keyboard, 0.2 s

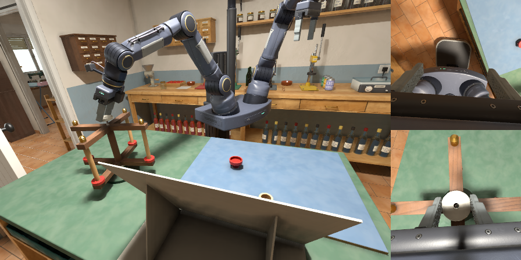R -352 200 622, -50 87 4, 9 0 100, 47. L 455 -10 839, 0 100 0, -79 0 -61, 110. Base. Camera 459, -3 42 91, 100 7 0

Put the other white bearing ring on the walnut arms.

R> f5 x10
